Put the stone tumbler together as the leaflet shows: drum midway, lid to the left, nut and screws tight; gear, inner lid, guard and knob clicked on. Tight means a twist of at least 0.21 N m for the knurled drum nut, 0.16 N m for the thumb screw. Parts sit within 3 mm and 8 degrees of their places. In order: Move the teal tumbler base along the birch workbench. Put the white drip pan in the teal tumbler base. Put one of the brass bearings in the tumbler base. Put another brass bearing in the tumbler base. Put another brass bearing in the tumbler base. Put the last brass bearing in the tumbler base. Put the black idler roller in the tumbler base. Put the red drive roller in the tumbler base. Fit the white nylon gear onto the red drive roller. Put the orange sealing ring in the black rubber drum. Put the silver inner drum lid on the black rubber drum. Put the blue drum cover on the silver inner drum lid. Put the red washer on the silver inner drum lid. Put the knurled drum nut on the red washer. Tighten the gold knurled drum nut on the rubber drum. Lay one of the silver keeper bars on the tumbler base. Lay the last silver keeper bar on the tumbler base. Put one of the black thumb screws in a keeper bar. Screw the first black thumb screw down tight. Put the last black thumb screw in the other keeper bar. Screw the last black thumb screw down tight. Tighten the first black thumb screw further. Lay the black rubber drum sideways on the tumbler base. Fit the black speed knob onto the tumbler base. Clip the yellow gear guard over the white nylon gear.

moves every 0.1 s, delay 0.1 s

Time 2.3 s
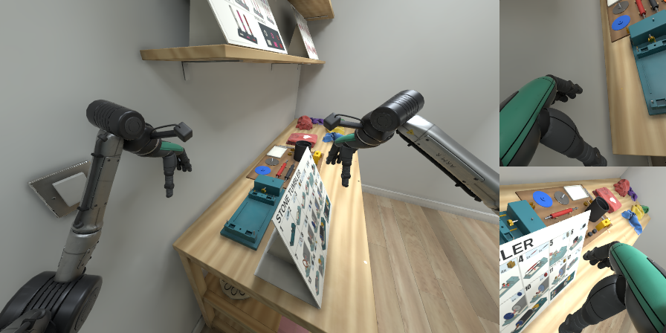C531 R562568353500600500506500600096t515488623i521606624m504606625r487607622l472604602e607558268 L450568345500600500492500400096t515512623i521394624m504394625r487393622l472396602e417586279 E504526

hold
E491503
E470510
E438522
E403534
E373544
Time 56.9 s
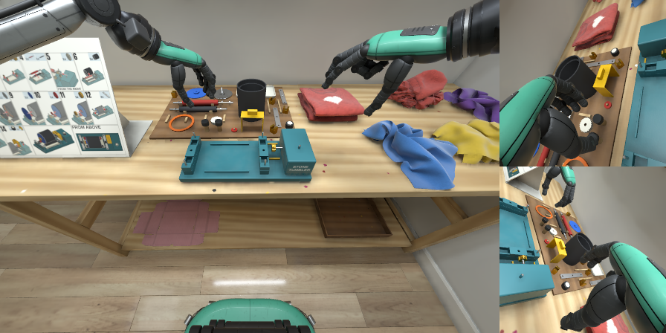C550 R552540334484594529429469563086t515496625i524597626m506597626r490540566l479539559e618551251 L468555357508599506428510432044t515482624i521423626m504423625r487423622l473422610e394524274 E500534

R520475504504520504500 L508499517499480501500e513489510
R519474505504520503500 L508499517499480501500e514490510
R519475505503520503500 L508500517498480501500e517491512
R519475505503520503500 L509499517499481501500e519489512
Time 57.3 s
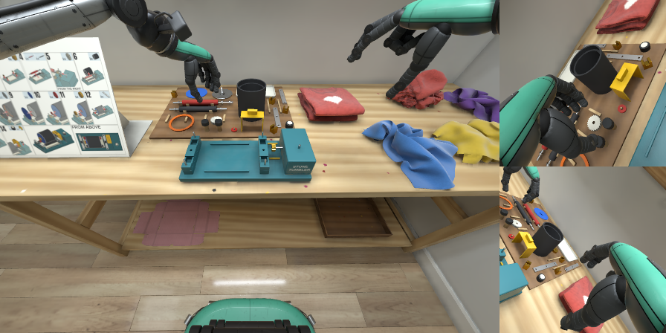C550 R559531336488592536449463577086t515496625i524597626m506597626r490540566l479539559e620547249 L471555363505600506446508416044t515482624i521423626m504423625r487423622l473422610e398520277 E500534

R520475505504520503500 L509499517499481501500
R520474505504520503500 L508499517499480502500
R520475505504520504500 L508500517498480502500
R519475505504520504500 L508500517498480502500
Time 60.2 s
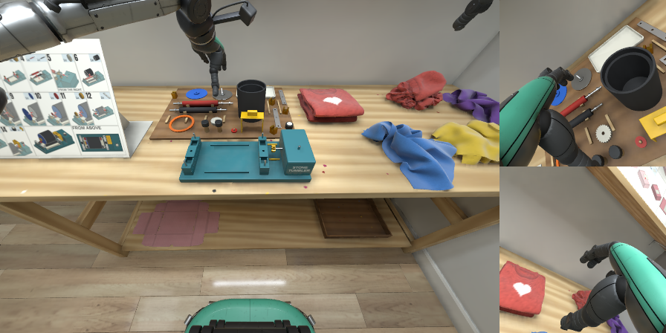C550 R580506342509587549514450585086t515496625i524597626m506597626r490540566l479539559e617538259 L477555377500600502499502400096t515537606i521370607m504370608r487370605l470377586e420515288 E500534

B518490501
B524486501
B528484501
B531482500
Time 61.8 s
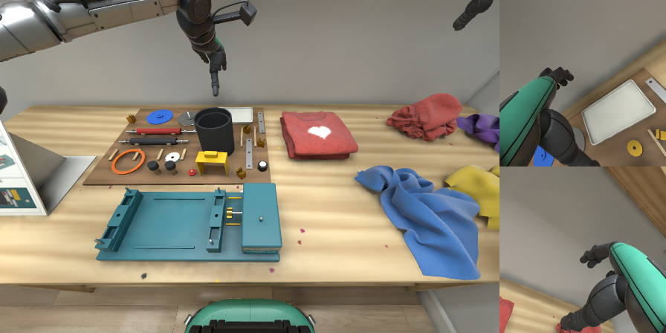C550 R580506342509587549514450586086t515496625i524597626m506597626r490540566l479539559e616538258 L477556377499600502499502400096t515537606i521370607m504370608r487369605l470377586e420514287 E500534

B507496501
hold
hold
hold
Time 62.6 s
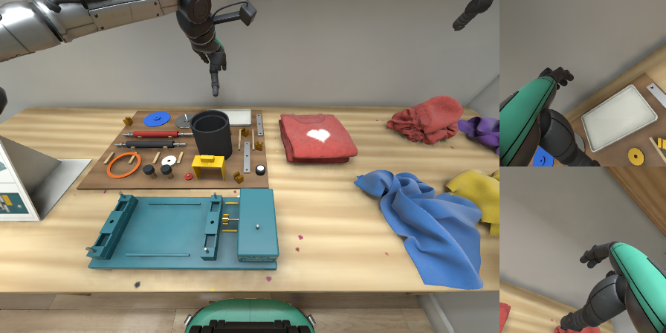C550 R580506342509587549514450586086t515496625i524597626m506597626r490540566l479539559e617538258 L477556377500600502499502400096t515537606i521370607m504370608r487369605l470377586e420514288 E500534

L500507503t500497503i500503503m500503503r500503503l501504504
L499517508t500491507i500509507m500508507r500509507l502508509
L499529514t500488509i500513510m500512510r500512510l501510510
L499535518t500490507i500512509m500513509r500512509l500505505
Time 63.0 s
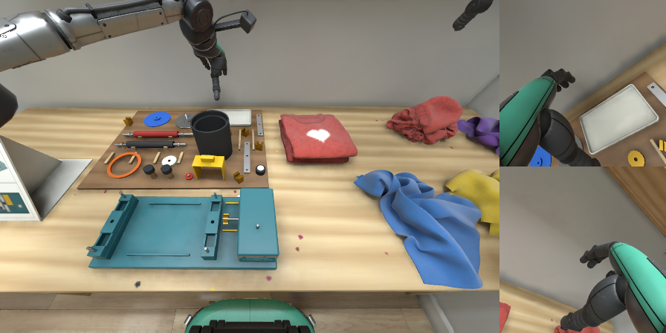C550 R580506342509587549514450586086t515496625i524597626m506597626r490540566l479539559e617538259 L477560379500600502499502400096t516531611i521376612m504375614r487376610l472384593e421516289 E500534

L499536516t500493505i500505504m500506504r500505504l500504503
L499533512501499499500t500495503i500505503m500505503r500505503
L500524506t500497502i500501500m500500501
L500516502t500497501i500507503m500504501e502504501
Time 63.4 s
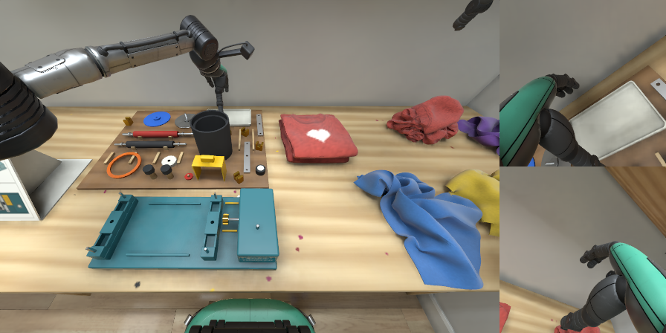C550 R580506342509587549514450586086t515496625i524597626m506597626r490540566l479539559e617538258 L477574385500600502499502400096t515521618i521386619m504385621r487385617l472392600e425523291 E500534

L500507500t500505497i500501501m500501501
L500502500t499500500
Lt500488504i500504501m500504501
Lt500499500i500499500m500500499
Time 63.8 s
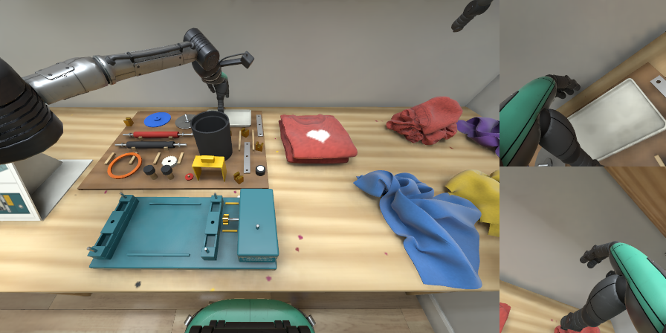C550 R580506343509587549514450586086t515496625i524597626m506597626r490540566l479539559e617538259 L477577386500600502499502400096t515518620i521389621m504388622r487386618l473392600e425525291 E500534

Lt500499500i500501501m500501500
L499502499t500505499i500497499m500498500
L500506499500501501500
L500513499
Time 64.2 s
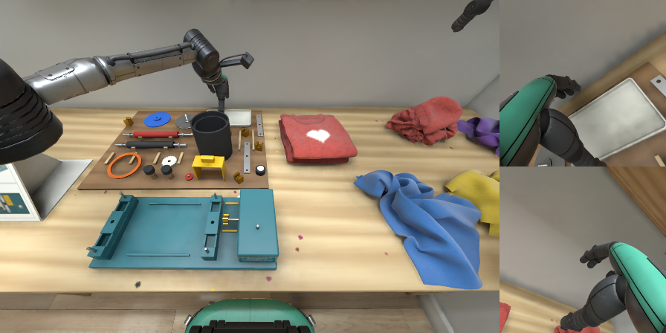C550 R580506342509587549514450586086t515496625i524597626m506597626r490540566l479539559e617538258 L477578386500600502499502400096t515519620i521388621m504387622r487386618l473392600e425525291 E500534

L500517500
L500519500
L500517500
L500513499
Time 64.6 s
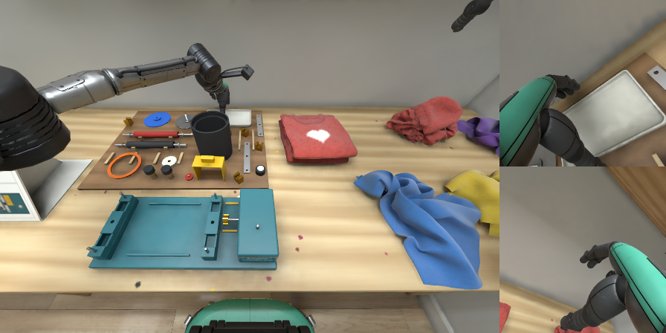C550 R580506342509587549514450586086t515496625i524597626m506597626r490540566l479539559e617538258 L477586386499600502498502400096t515520620i521387620m504387622r487386618l473392600e425529292 E500534

L500509499
L500505500t500492503i500506503m500506503r500505503l500507504
L500502500t500487505i500511506m500512504r500511504l500511506
Lt500488504i500512505m500512503r500512503l500509505
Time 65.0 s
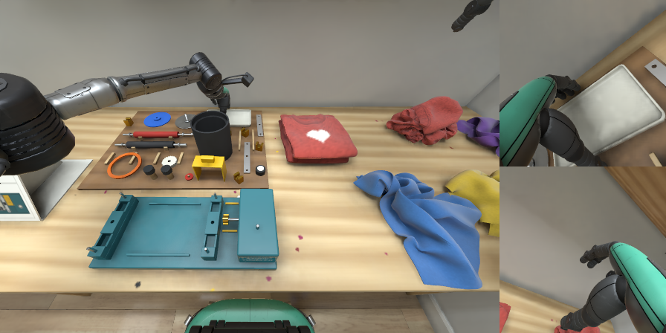C550 R580506342509587549514450586086t515496625i524597626m506597626r490540566l479539559e617538258 L477589385500600502498502400096t515513622i521393623m504393624r488392620l473401605e425530292 E500534

L500500500t500492502i500510502m500511501r500511501
Lt500503499i500504501m500501500l499498499
Lt500493501i500505501r500501500
Lt500481503i500508502m500501500r500501500
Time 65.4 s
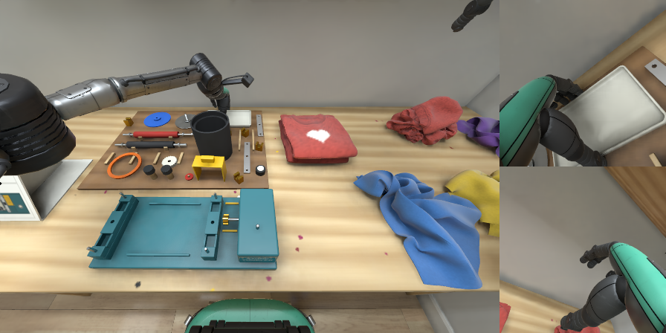C550 R580506342509587549514450586086t515496625i524597626m506597626r490540566l479539559e617538258 L477589386500600502498502400096t516513622i521399625m504399625r487400621l473405607e425530292 E500534

Lt500474504i500511503m500505501r500502501
Lt500477504i500512503r500504501
Lt499473504i500519501m500512500l500501500
L499500500499500501500t499474504r500504501l500502501
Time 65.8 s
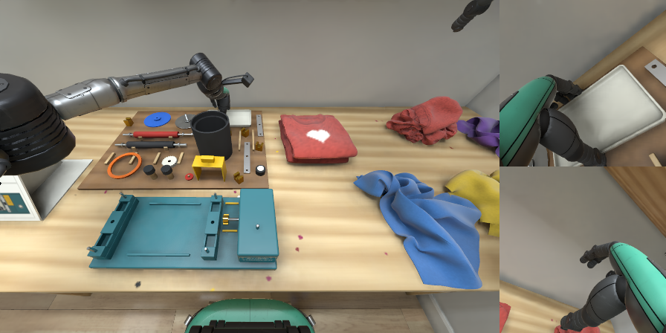C550 R580506342509587549514450586086t515496625i524597626m506597626r490540566l479539559e617538259 L477589386500600502498502400095t516509624i521399625m504399626r487399621l473407608e425530292 E500534

Lm500510500
L500500500500500500500i500515501
L500498499
L500495499
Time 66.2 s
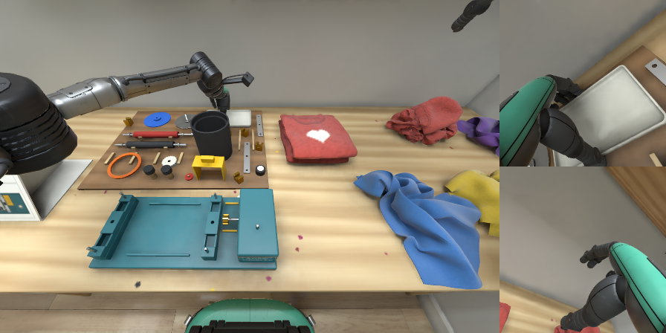C550 R580506342509587549514450586086t515496625i524597626m506597626r490540566l479539559e617538258 L477588385499600501498501400095t515511623i521401624m504400625r487400622l473408608e426530292 E500534

L500490500
L500484500
L500478500
L500478499e500488500
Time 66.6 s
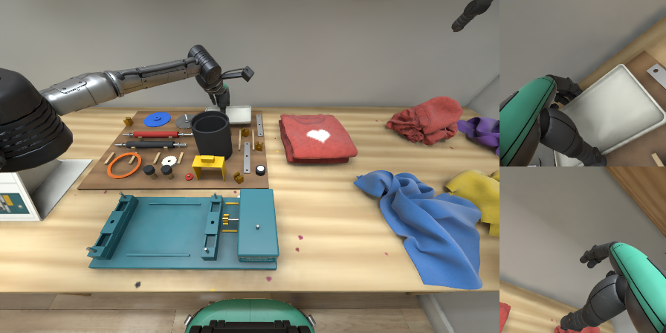C550 R580506342509587549514450586086t515496625i524597626m506597626r490540566l479539559e617538258 L477583385499600502498502400095t515511624i521401624m504400625r487400622l473408608e425528291 E500534

L500481500
L500487500
hold
hold
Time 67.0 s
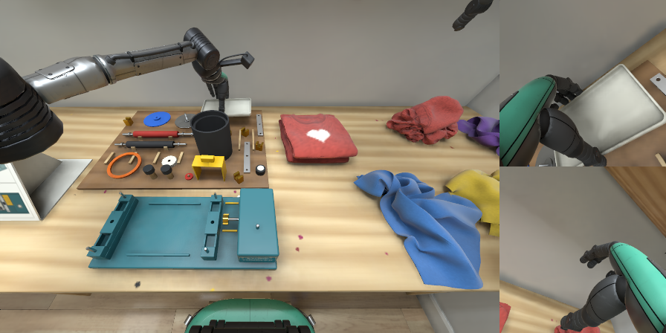C550 R580506342509587549514450586086t515496625i524597626m506597626r490540566l479539559e617538258 L477577385499600502498502400095t515511624i521401624m504400625r487400622l473408608e425525291 E500534

hold
Lr501502500
hold
L500494496
L499485491
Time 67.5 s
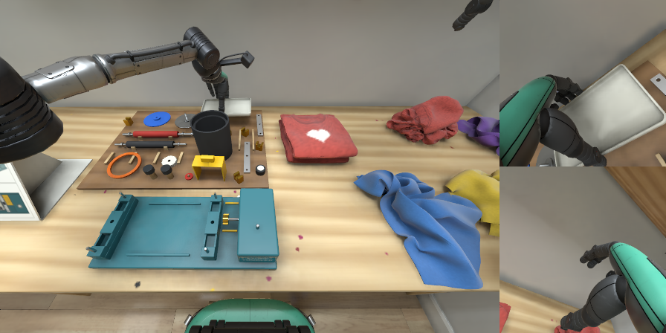C550 R580506342509587549514450586086t515496625i524597626m506597626r490540566l479539559e617538258 L477577385499600502498502400095t515511624i521401624m504400625r488400621l473408608e425525291 E500534

L498471484
L497458477
L497451472e480474488
L497450469
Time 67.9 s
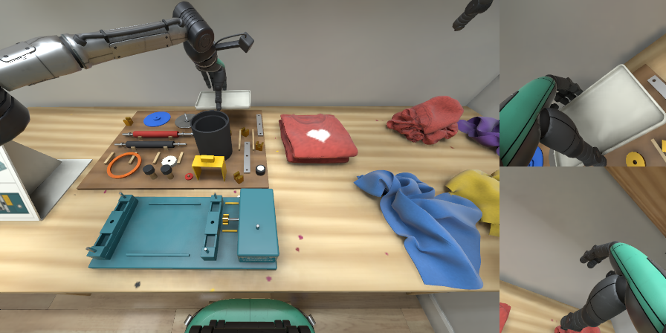C550 R580506342509587549514450586086t515496625i524597626m506597626r490540566l479539559e617538258 L476565378499600502498502400095t515511624i521401624m504400625r488400621l473408608e420520289 E500534

L494460464499500501500
L489475457498500501500
L485488450
L483496446498501501500e463495476
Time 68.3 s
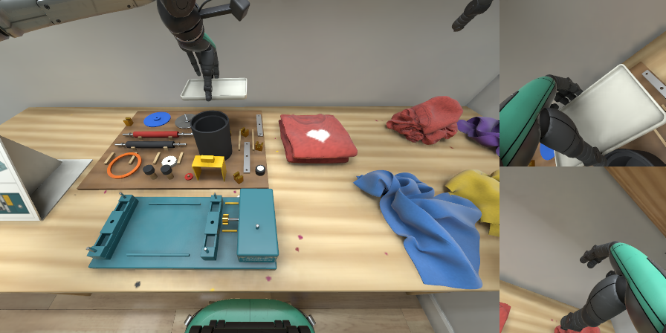C550 R580506342509587549514450586086t515496625i524597626m506597626r490540566l479539559e617538258 L473551363498600502499502400095t515510624i521401624m504400625r488400621l473408608e410512283 E500534

L483499444498501501500e465496472
L483500444
L485500450497500501500
L488499462
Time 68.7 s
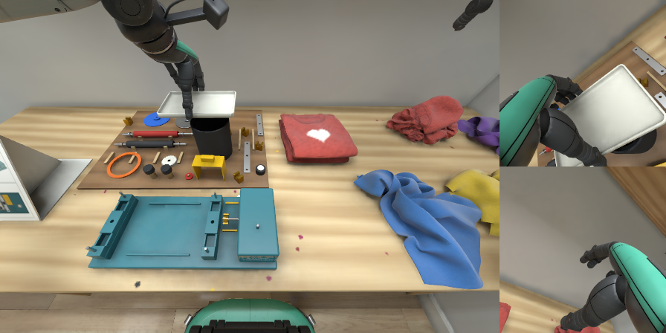C550 R580506342509587549514450586086t515496625i524597626m506597626r490540566l479539559e617538259 L466550339498600500498500400095t515510624i521401624m504400625r488400621l473408608e393512269 E500534

L493500476498500501500
L497500489
Lt501472504i499515502r499502500
hold
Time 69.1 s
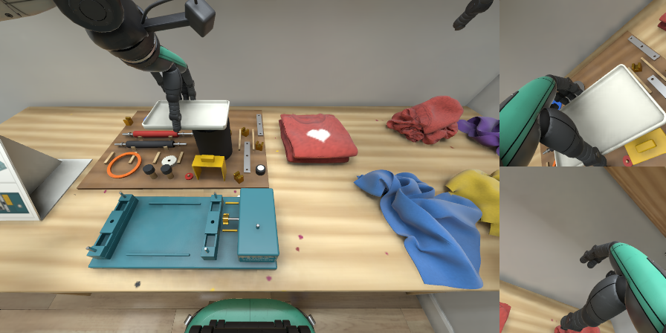C550 R580506342509587549514450586086t515496625i524597626m506597626r490540566l479539559e617538259 L464550333497600499498499400095t515510624i521401624m504400625r488400621l473408608e390512266 E500534

hold
Lr500503501
B493501500
B480504501
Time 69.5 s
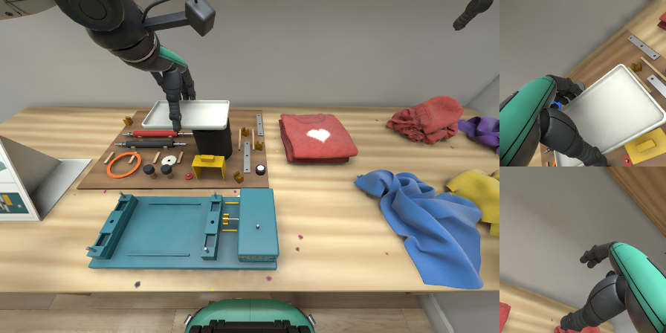C550 R580506342509587549514450586086t515496625i524597626m506597626r490540566l479539559e617538259 L464550333497600499498499400095t516510624i520400624m504400625r487400621l473408608e390512266 E500534

B465506501
B453508501
B443510501
B438511502
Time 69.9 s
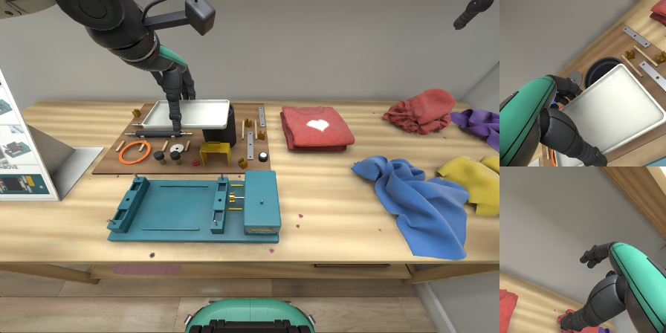C550 R580506342509587549514450586086t515496625i524597626m506597626r490540566l479539559e617538259 L464550333497600499498498400095t516510624i520401624m504400625r487400622l473408608e390512266 E500534

Lt499472504i500516502r501502500 B437511502
B441510502
B447509502
B458507502
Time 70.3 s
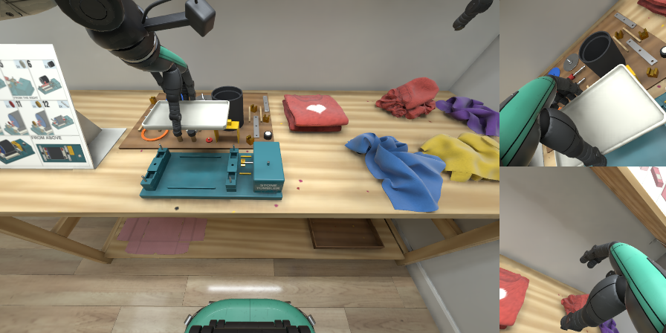C550 R580506342509587549514450585086t515496625i524597626m506597626r490540566l479539559e617538262 L464550333497600499498499400095t515510624i521401624m504400625r488400621l473408608e390512270 E500534

B471505501
B486503500
hold
hold
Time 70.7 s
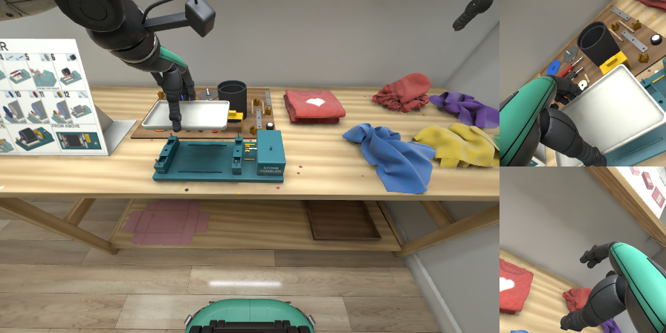C550 R580506342509586549514450585086t515496625i524597626m506597626r490540566l479539559e617538259 L464550333497600499498499400095t515510624i521401624m504400625r488400621l473408608e390512267 E500534

hold
hold
hold
hold
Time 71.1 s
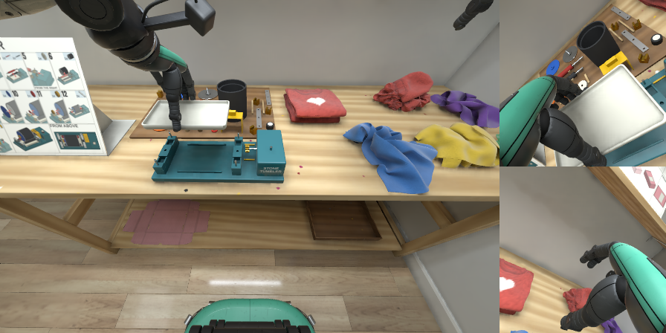C550 R580506342509587549514450585086t515496625i524597626m506597626r490540566l479539559e617538259 L464550333497600499498499400095t515510624i521401624m504400625r488400621l473408608e390512267 E500534

hold
hold
hold
hold
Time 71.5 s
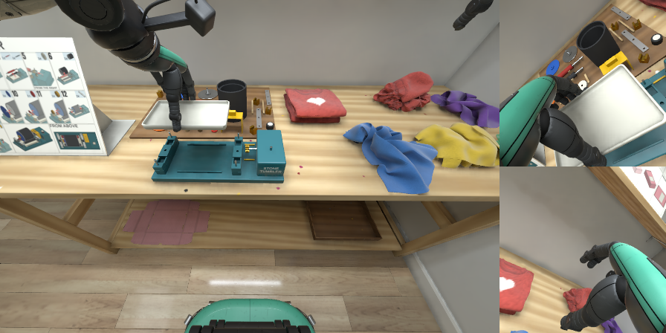C550 R580506342509587549514450586086t515496625i524597626m506597626r490540566l479539559e617538258 L464550333497600499498498400095t515510624i521401624m504400625r488400621l473408608e390512266 E500534

L500508500
L500517501
L500529501
L500535501
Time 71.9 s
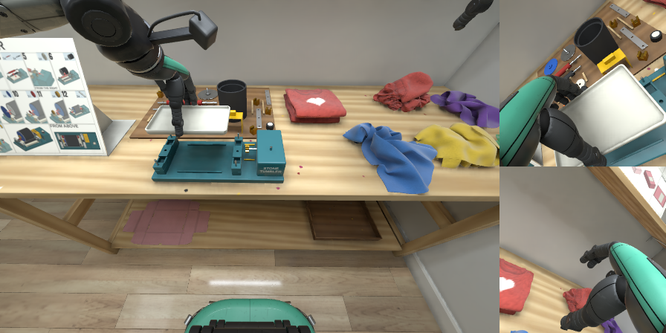C550 R580506342509587549514450586086t515496625i524597626m506597626r490540566l479539559e617538259 L464557333497600499498499400095t515510624i521401624m504400625r488400621l473408608e389515267 E500534

L500536501
L500530501
L500522500e500505501
L500514499
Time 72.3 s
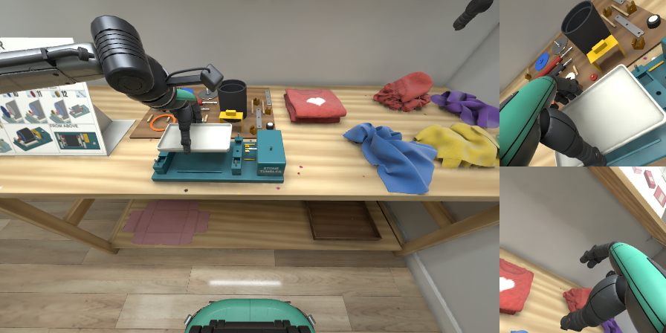C550 R580506342509587549514450586086t515496625i524597626m506597626r490540566l479539559e617538259 L464569333497600498498498400095t515510624i521401624m504400625r488400621l473408608e389519267 E500534

L500506499
hold
L500500500
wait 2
L500507500499501500500
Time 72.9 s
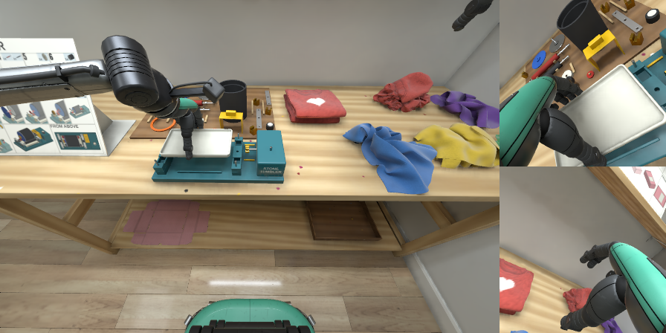C550 R580506342509587549514450586086t515496625i524597626m506597626r490540566l479539559e617538258 L464572333497600499498498400095t515510624i521401624m504400625r488400621l473408608e389520268 E500534

L500516500
L500521499499501499500
L500520499
L500519499
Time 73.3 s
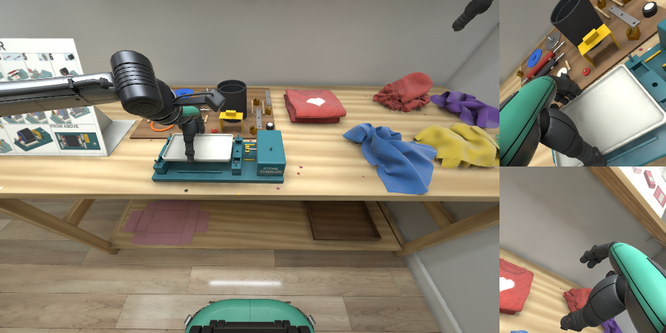C550 R580506342509587549514450586086t515496625i524597626m506597626r490540566l479539559e617538258 L464578333497600497496497400095t515510624i521401624m504400625r488400621l473408608e388523268 E500534

L500517500
L500514500
L500509500t500473504m501509500r499502501
L500505500
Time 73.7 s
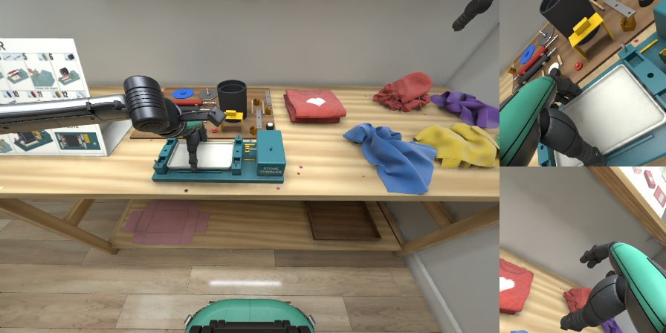C550 R580506342509587549514450586086t515496625i524597626m506597626r490540566l479539559e617538258 L464584333498600497496497400095t515510624i521401624m504400625r488400621l473408608e389525268 E500534

hold
hold
hold
L500500499
L500495499t499473504i500515502m501508501r500501500e501494500
